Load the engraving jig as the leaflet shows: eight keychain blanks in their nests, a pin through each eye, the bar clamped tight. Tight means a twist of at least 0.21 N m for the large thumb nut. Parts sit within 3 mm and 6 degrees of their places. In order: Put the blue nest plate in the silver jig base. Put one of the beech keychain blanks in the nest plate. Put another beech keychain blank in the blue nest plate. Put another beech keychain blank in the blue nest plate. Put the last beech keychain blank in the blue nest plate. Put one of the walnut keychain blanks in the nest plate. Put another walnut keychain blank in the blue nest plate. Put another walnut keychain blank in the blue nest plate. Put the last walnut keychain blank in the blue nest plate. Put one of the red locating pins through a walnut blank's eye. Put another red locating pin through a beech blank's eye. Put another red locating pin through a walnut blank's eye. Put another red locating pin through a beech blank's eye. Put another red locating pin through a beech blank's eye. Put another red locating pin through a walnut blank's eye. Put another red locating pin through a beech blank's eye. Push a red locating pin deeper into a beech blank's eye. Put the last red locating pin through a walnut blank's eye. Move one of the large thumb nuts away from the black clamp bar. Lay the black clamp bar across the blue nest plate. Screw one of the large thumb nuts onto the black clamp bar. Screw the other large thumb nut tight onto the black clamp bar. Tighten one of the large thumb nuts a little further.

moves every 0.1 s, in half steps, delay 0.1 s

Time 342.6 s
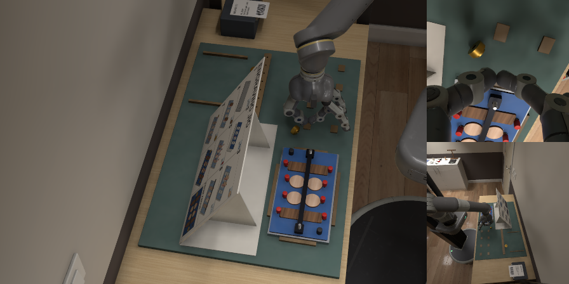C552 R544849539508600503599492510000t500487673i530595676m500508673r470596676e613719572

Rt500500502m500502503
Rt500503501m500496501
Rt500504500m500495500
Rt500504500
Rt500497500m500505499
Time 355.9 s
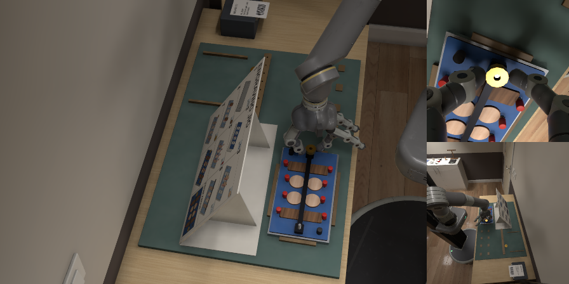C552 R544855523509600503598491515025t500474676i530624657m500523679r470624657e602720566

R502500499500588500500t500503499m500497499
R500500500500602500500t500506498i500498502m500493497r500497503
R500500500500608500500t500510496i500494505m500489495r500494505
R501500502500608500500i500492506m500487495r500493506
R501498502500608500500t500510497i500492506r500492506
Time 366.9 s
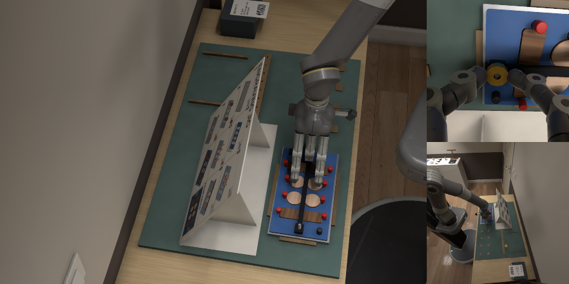C552 R545855525499600491476491403023t500475676i530609669m500521678r470608670e604710544

R502500499500602500500i500492505
R502500499500600500500i500493504r500503498
R502500499500590500500
R502500499500572500500
R501500497500548500500i500497501
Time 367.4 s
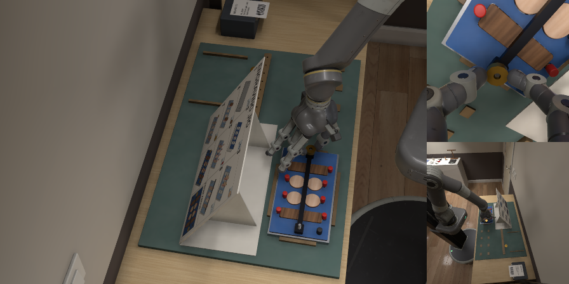C552 R546855525492600495408491461023t500475676i530600674m500521678r470604673e605708536

hold
R501500497500504500500
Ri500497501
hold
R501500497499496498500t500505499i500499500m500493498r500502499
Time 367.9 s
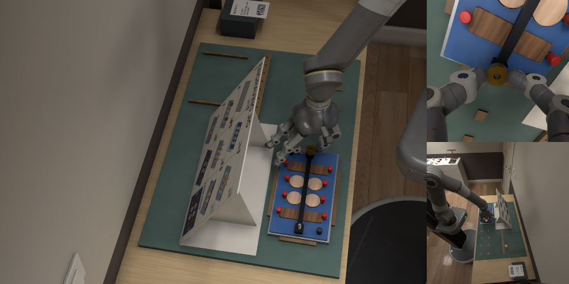C552 R547855524491600497403491476023t500475676i530596676m500521678r470604673e605708534

R501498497499492498500t500501500i500502499m500499500r500501500
R501498497500476500500t500499500m500501500
R501500497500446500500t500497500m500503500
R502500499500422500500t500496500m500504500e500504526
R501500502500408500500t500496500i500507497m500505500r500505497
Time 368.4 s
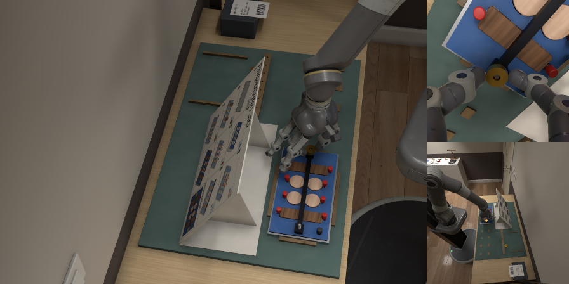C552 R546855524493600494414491449027t500473676i530597675m500523678r470604673e605708535

R501500502500402500500i500515492r500512491
R500500500500398500500i500516490r500510493
R500500500500396500500i500516489r500514489
R500500500500394500500i500514490m500501500r500513490
R500500500500392500500i500510492r500509493
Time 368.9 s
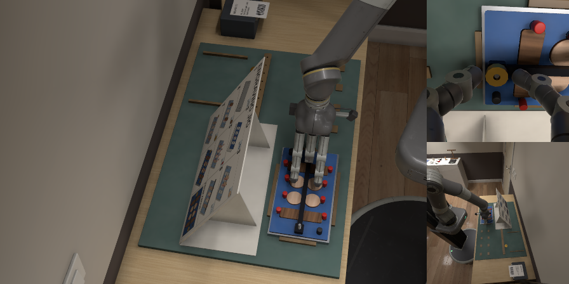C552 R546855525501600491495491401035t500469677i530616664m500528678r470613666e604710544

R500500500500392500500
R500500500500392500500i500503498r500505495
R500500500500392500500r500505496
R500500500502392499500
R500500500502392499500
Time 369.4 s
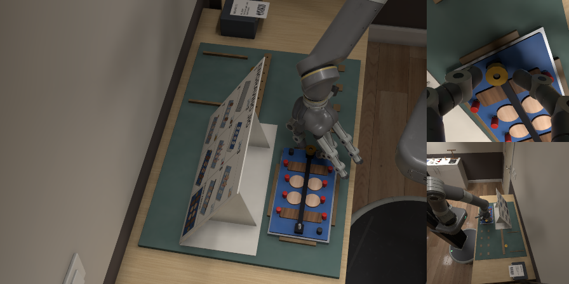C552 R545855524508600497585491447036t500469677i530625657m500528678r470623658e603714555

R500502500500398500500
R500502500500420500500
R502500499500444500500
R501500497500472500500
R500500500
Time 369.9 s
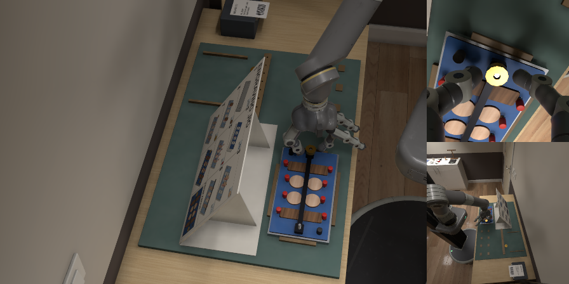C552 R544855523508600504597491521036t500469677i530625657m500528678r470625657e602718564

hold
hold
R500500500500504500500t500507500m500494500
R500500500500512500500
R500498500500540500500m500494500
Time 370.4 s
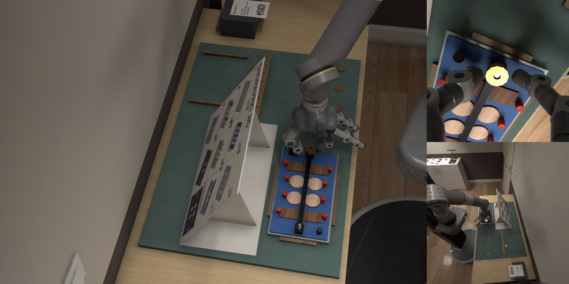C552 R544855523509600504598491519030t500472677i530625657m500526678r470625657e601718564

R502498499500570500500t500502499m500494499
R502500499500592500500m500494500
R500500500500604500500m500494500
R501500502500608500500t500505499m500497499r500499501
R500500500500608500500t500508498i500495504m500492497r500496504
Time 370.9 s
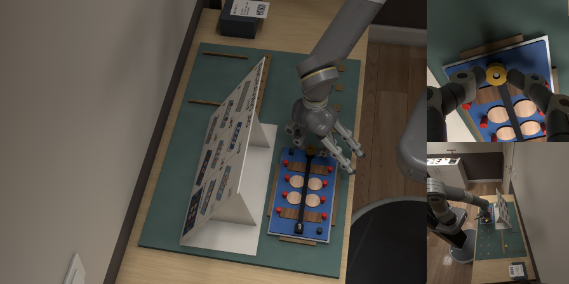C552 R545855524509600497582491444023t500474676i530625657m500520679r470625657e602715557

R500500500500608500500t500511497i500493506m500488495r500493506
R500498500500608500500i500492506m500488495r500492507
R501498502500608500500i500492506m500487495r500490507
R501500502500608500500t500510497i500492506r500493505
R500500500500606500500i500492505r500494504
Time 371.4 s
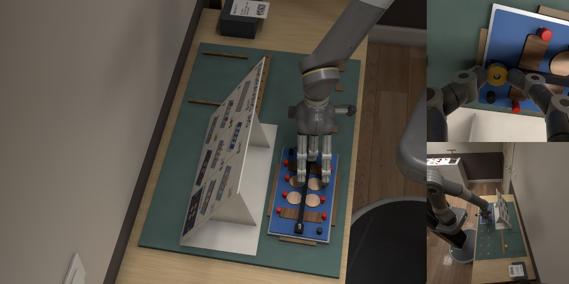C552 R545855525502600491501491400021t500476676i530616664m500520678r470614666e604710545

R500498500500604500500i500492505r500492505
R500500500500602500500i500492505
R502500499500600500500i500492505r500494503
R500498500500584500500i500492505r500495502
R500498500500564500500i500492504r500495502
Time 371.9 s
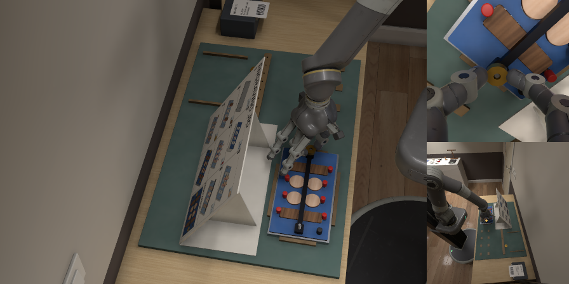C552 R546855525494600494416491446021t500476676i530604672m500520678r470604672e604709537

R500498500500538500500r500494503
R499498498501514502500r500494503
Ri500498501
hold
R500500500t500509497m500488495r500499500
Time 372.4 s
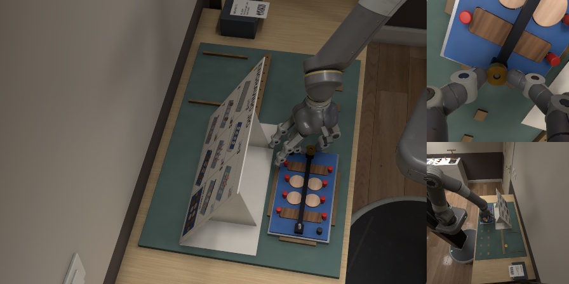C552 R546855524491600496403491476021t500476676i530596676m500520678r470595676e605708534

R500500500500496500500t500504499m500495498
R501498497500492500500t500499500i500501499m500501500r500501500
R501500497500468500500t500498500m500502500
R502500499499438498500t500497500m500503500r500501500e500504523
R501500502499418498500t500496500m500504500
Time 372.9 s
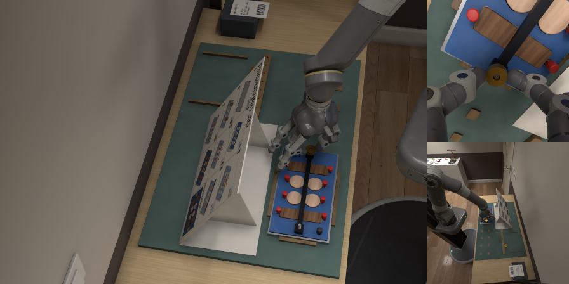C552 R547855524492600495410491458025t500474676i530596676m500522678r470596676e605708535

R499500503500406500500t500494500i500511495m500506500r500511494
R500500500500400500500t500497500i500519489r500517490
R500500500500398500500i500519488r500517490
R501500502500396500500i500516489r500516489
R500500500500394500500i500511492r500513490
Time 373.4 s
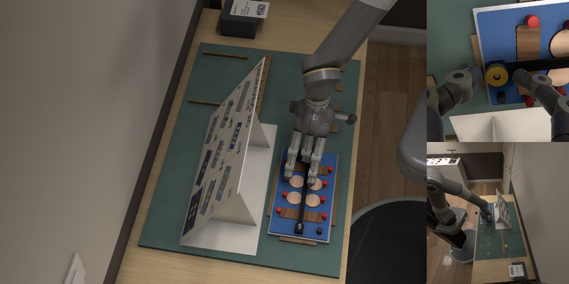C552 R546855525500600491480491402036t500469676i530614665m500528678r470613667e604710542

R500500500500392500500i500507494
R500500500500392500500t500500499r500505495e493516546
R500500500500392500500i500502498
R500500500500392500500i500503497
R500500500500392500500i500503497r500501499
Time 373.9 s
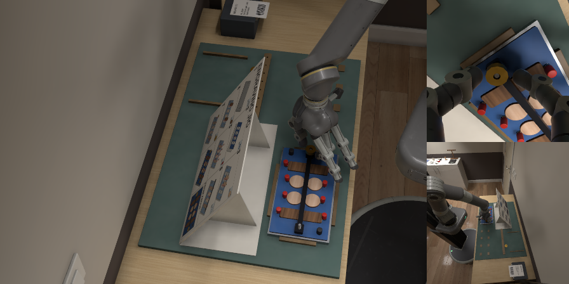C552 R545855524508600495576491435036t500469676i530621661m500528678r470623657e603714554

R500500500500392500500i500505496
R500500500500402500500i500503497r500501500
R500500500500426500500i500505496
R500500500500454500500i500505496
R500500500500480500500
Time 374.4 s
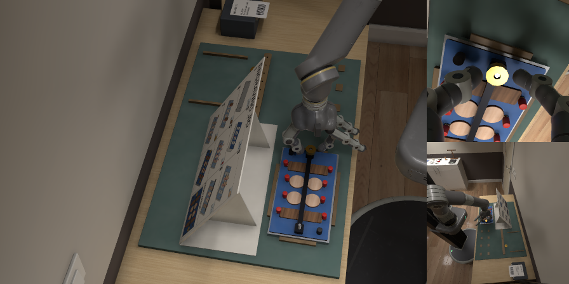C552 R544855523509600503598491517036t500469676i530621660m500528678r470625656e602719564

Ri500502498
hold
hold
R500498500500504500500t500504500m500494499
R502498499500512500500
R502500499500540500500t500504500
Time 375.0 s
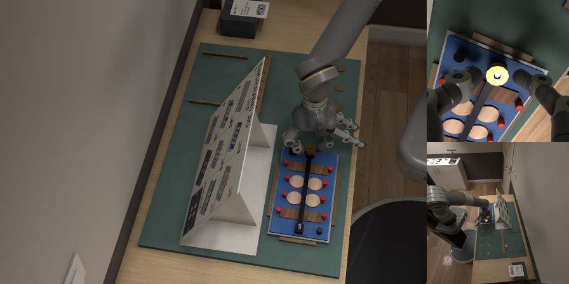C552 R544855523509600503597491520034t500470676i530625657m500527678r470625657e602719565

R502502499502570499500t500504500m500496500
R500500500500590500500t500501500m500496500
R500500500500604500500t500499500m500496500
R500500500500608500500m500499500
R499500498500608500500t500503499i500499501m500497499r500499501
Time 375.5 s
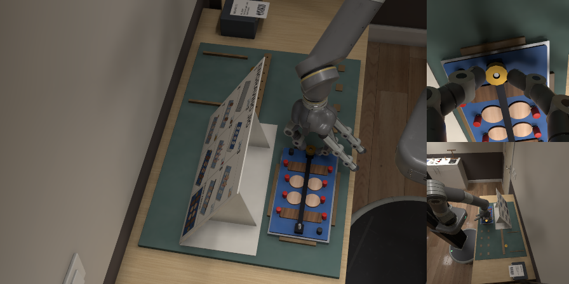C552 R545855524509600497588491453024t500473676i530625657m500521678r470625657e603715557

R500500500500608500500t500507498i500494505m500492497r500496503
R501500502500610500500t500510498i500493506m500488496r500492507
R501500502500610500500i500492506r500493506
R500500500500608500500t500508498i500492506r500492506
R500500500500606500500i500492506m500489496r500492506
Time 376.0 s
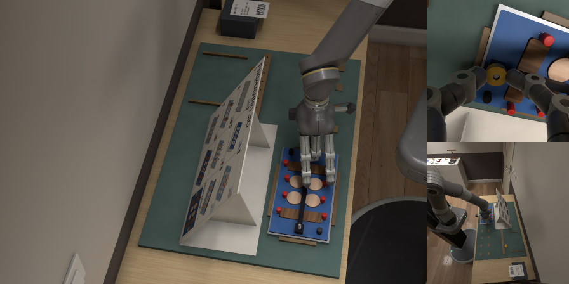C552 R545855525502600491501491400021t500475675i530618663m500519677r470619662e604711546

R500500500500602500500i500492505r500492505
R500500500500600500500i500492505r500492505
R501500502500600500500i500492505r500492505
R503500501500586500500i500492505r500492505
R502498499500564500500i500492505
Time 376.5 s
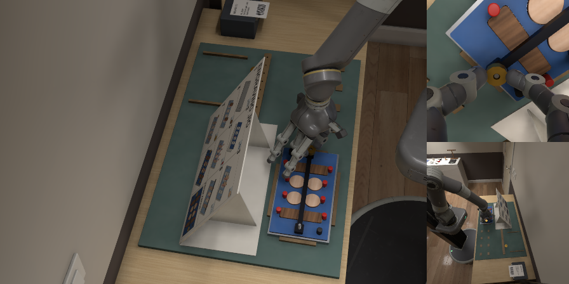C552 R546855524494600494416491446021t500475676i530606671m500520677r470606671e604709537

R502498499500538500500
R502500499500514500500
hold
hold
R502500499500494500500t500505499m500492498
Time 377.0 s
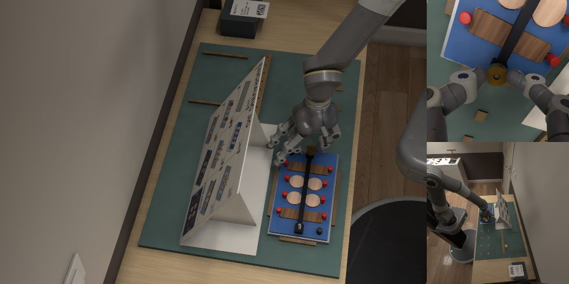C552 R546855524492600496403491476021t500476676i530598676m500520677r470600674e605708535

R502500499500486500500t500501500m500498500
R502500499500460500500t500499500m500501500
R502500499500430500500t500498500m500502500
R500500500500412500500t500496500m500503500
R500500500500404500500t500495500i500504498m500505500r500503498e497506533
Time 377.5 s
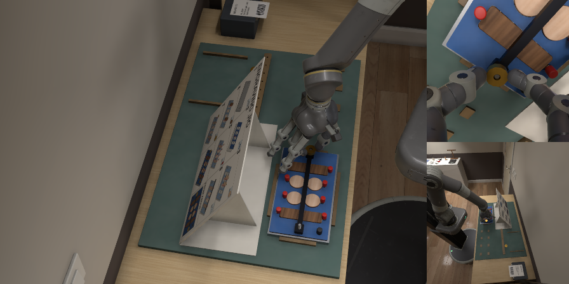C552 R547855524493600494415491448025t500474676i530598676m500522678r470600674e605708536

R498500501500400500500t500495500i500514491m500505500r500513492
R498500501500398500500t500498500i500515491r500514491
R500500500500394500500i500515490r500514490
R500500500500392500500i500513490r500511492
R500500500500392500500i500509492r500510492
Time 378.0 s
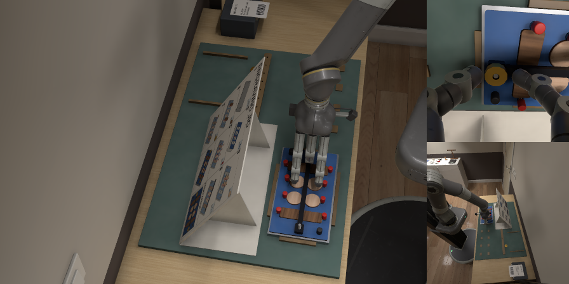C552 R545855525501600491497491400035t500469676i530614666m500528678r470614666e604710545

R500500500500392500500i500507494
R500500500500392500500
R501500502500392500500i500503498r500502498
R501500502500392500500r500501499
R500500500500394500500
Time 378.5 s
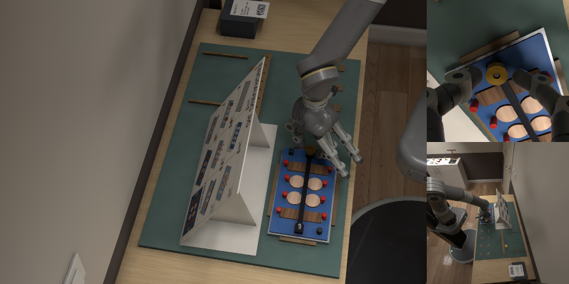C552 R544855524509600497586491449035t500469676i530625657m500528678r470624658e603715557

R500500500500410500500r500502498
R500500500500432500500
R500500500500460500500
hold
hold
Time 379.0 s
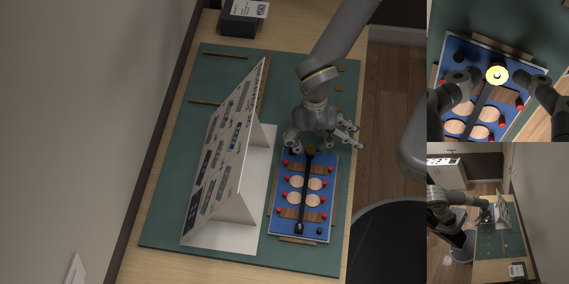C552 R544855523509600503597491521035t500469676i530624658m500528678r470623659e602719565

R500500500502504499500t500502500m500498500r500502498
R503500501502514499500t500505500m500494500
R502500499500542500500t500505500
R500498500501570502500t500505500m500494500
R500498500500590500500t500502500m500494500
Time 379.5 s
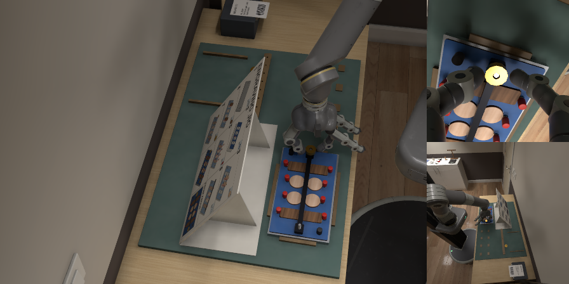C552 R545855523509600502599490506028t500473676i530624658m500524678r470622659e602718563

R502500499500602500500m500499500
R501502502500608500500t500504499i500500499m500495498r500502498
R500500500500610500500t500507497i500497503m500491496r500498501
R500500500500608500500t500509497i500493506m500488495r500494505
R500500500500608500500i500492506r500492506
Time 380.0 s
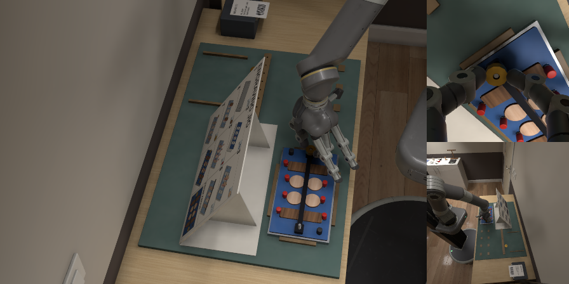C552 R545855524507600494560491421023t500474676i530621660m500520678r470620661e603713552

R500498500500608500500t500509497i500491507r500494505
R500498500500608500500i500493505r500496503
R501498502500606500500i500493505r500498501
R501498502500604500500i500496503m500488496
R500500500500602500500t500508498i500497502
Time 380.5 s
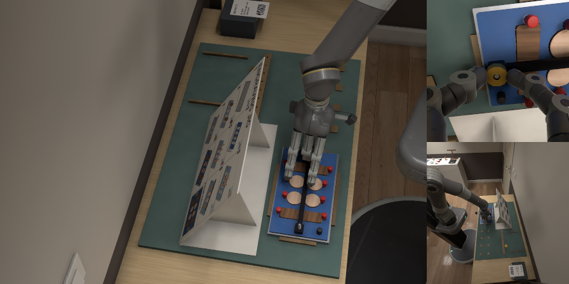C552 R546855525498600491461491408021t500475675i530610669m500520678r470609669e604709542

R500500500500600500500i500499500r500496502
R500498500500584500500r500495503
R501500502500564500500r500494503
R503500501500538500500r500495503
R502500499500514500500
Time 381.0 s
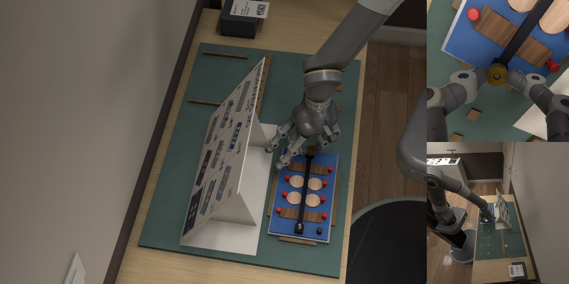C552 R546855524492600495407491465021t500476676i530603674m500520678r470604672e604708535

Rr500496502
Rr500498501
Rt500507498i500506497m500488496
R500500500500496500500t500503499i500503498m500495498r500501500
R502500499500492500500t500499500i500499500m500501500r500501499
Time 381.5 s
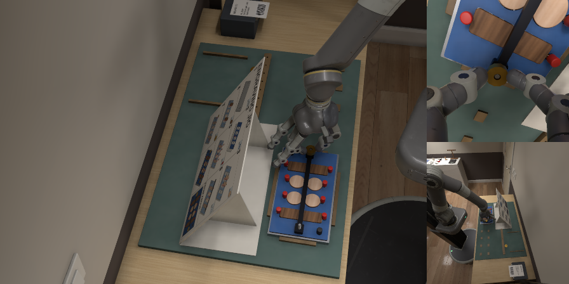C552 R547855524492600496403491476021t500476676i530603674m500521678r470599675e604708535

R502498499500470500500t500498500i500496503m500502500
R500498500500440500500t500497500i500499501m500503500
R500500500500418500500t500496500m500503500r500501500e500504526
R500500500500406500500t500496500i500508495m500505500r500510495
R498500501500400500500i500510493r500516490
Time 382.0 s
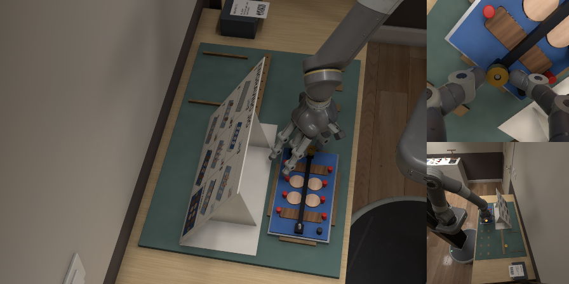C552 R547855524494600493422491438028t500473676i530603673m500524678r470600674e605709538

R500500500500398500500t500498500i500515489
R500500500500396500500i500510493r500510493
R500500500500394500500r500510492
R500500500500392500500i500505496r500508493
R500500500500390500500i500507494
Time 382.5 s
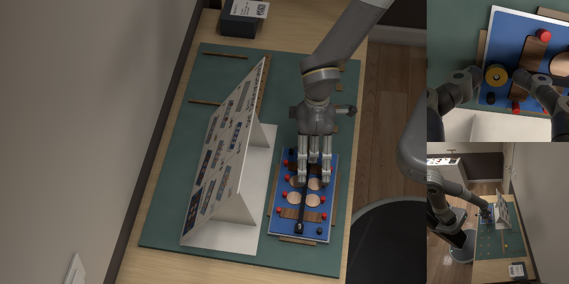C552 R546855525503600491511491401035t500470676i530616664m500528678r470619662e604711546

R501500502500392500500i500507494r500503497e494518548
R501500502500392500500r500503497
R498500501500392500500
R499500498500392500500i500501499
R501500497500402500500r500503497
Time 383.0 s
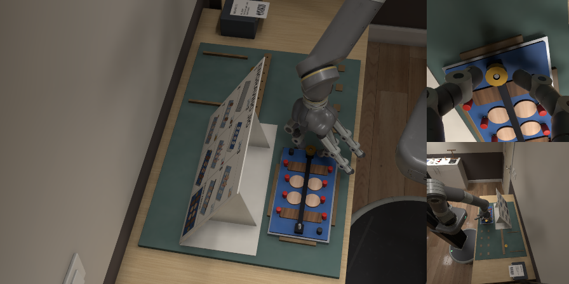C552 R544855524509600498592491462035t500470676i530624658m500528678r470620661e602716559

R500500500500426500500
R501500502500454500500r500503497
R500500500500480500500i500502498r500503497
Rr500503497
Rr500503497
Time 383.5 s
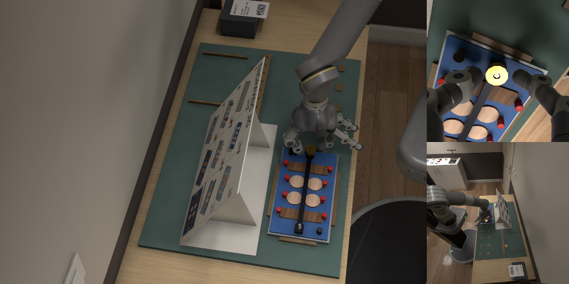C552 R545855523508600504597491522035t500470676i530623659m500528678r470618663e602719565

Rr500503497
R500500500500502500500t500505500i500502498m500495500r500508493
R500500500500506500500
R500498500500522500500t500505500m500495500
R500498500500552500500t500505500m500495500
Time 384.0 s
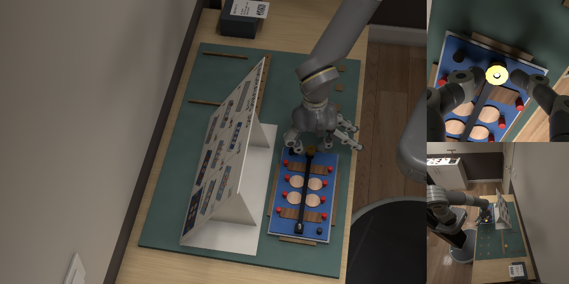C552 R544855523509600503598491517027t500473676i530622660m500524678r470621661e601719565

R500500500500580500500t500501500m500495500
R501500502500598500500m500499500
R501500502500606500500t500504499i500502498m500495498r500502498
R500500500500608500500t500507497i500499501m500491496r500498501
R501500497500608500500t500509497i500494505m500488495r500494505
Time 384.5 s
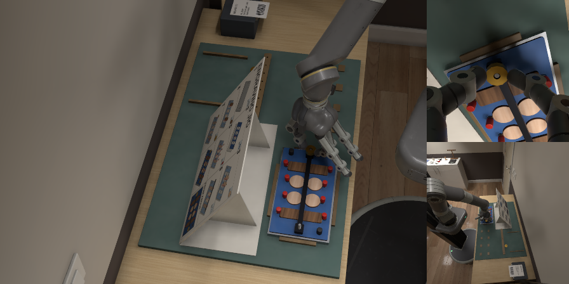C552 R545855524508600496577491437023t500475676i530621660m500521678r470621660e603715557

R500500500500608500500i500492506m500489496r500493506
R500498500500608500500t500509497i500491507r500494504
R500498500500608500500i500493505r500495503
R500498500500608500500i500493505r500495503
R500500500498606501500i500496503m500489496r500492505
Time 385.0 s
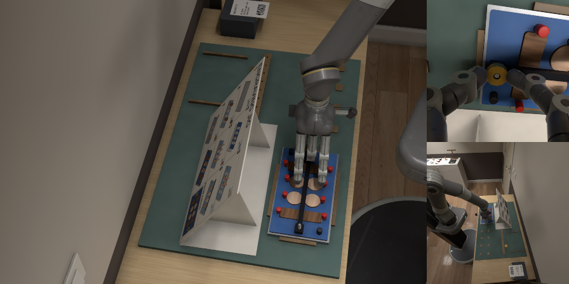C552 R546855525500600491483491402021t500476676i530611668m500520677r470610669e604710545

R500500500498604501500
R502498499500600500500r500494504
R502500499500594500500
R500500500500578500500
R500500500500556500500r500500499
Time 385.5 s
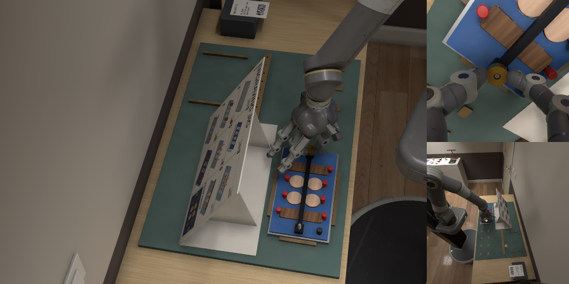C552 R547855524492600494410491458021t500476675i530608671m500520677r470602674e605708536

R500500500500528500500
Rr500500499
Rr500496502
Rr500494503
Rt500506498m500492497r500496502
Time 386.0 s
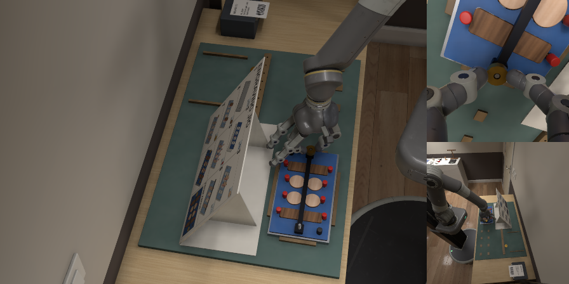C552 R547855524491600496403491476021t500476675i530608671m500520677r470600674e605708535

R500498500500498500500t500502499m500498499r500502499
R500498500500496500500t500499500m500501500r500504498
R500496500500494500500t500498500m500502500r500504498
R500492500500488500500t500496500m500503500
R500484500500480500500t500495500i500501499m500505500r500503499
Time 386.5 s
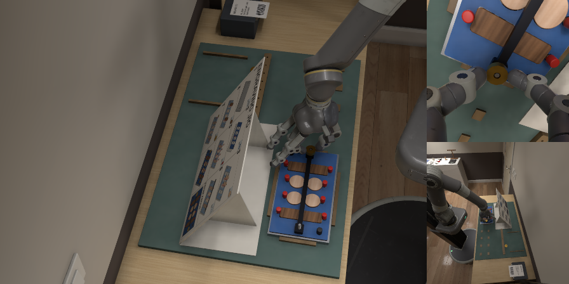C552 R547854524492600496405491472024t500474676i530608671m500522678r470600674e605708535

R501480502500472500500t500494500i500508494m500507500r500513492
R504482510500462500500i500511492r500516490
R508486521501452497500i500511492m500504500r500514490
R511486533501442497500i500506495r500511491
R511486548502436499500i500505495r500505496
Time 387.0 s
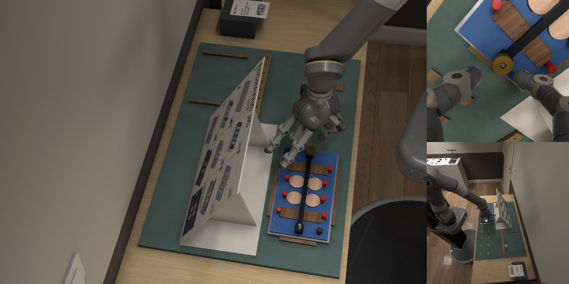C552 R548850528494600493421491439038t500468676i530616664m500530678r470617664e610707534

R503494573502444499500i500507494r500509492
R494502597501456497500i500508493
R491506607501462497500r500505496e492512556
R491506607502464499500r500504496e495514560
R480506609503470501500r500502498
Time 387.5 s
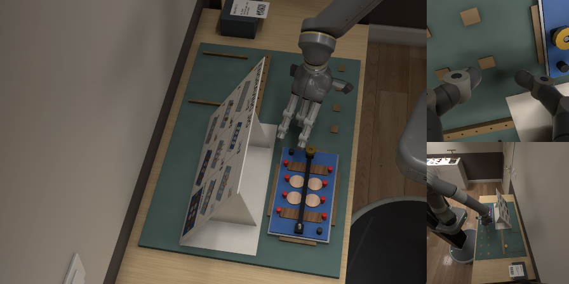C552 R547849552499600492458492410039t500468676i530624657m500530678r470623658e612708543

R464508609504478500500
R454510604504484500500
R452512598504488500500
R453510599504488500500
R449510600503488501500
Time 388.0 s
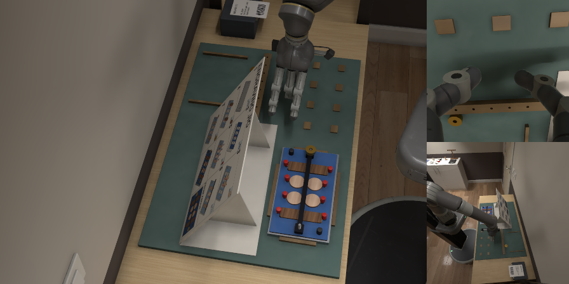C552 R536852581501600493476494403039t500468676i530625657m500530678r470625657e606715561

R445510593503490501500
R442510581503492501500
R432510558503494501500
R426510541
R435512528503498501500
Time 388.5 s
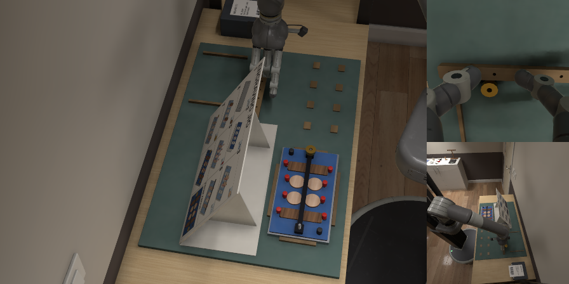C552 R519855603502600494484494401039t500468676i530625657m500530678r470625657e596728576

R453510519
R476506510
hold
R499498498
hold
